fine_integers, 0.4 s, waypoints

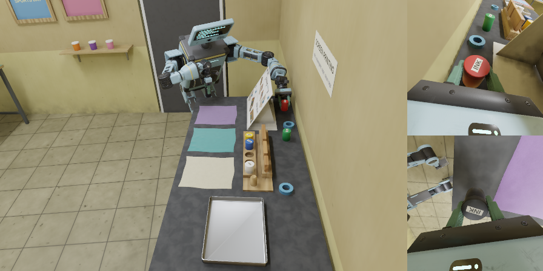R 384 -114 93, 0 0 -100, 99 -11 0, 48. L 819 267 65, 80 -40 -44, -45 -89 -1, 48. Base. Camera 2244 -891 1112, -76 29 -58, 41 91 -9
38355,-11431,9258,-23383,-20970,-23,4799,81898,26734,6516,24076,-5823,15099,4782,0,0,0

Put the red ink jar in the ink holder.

42015,-21818,13111,-22813,-21598,32,3831,67641,33705,8079,24049,-5841,15083,3825,-5,-15,0
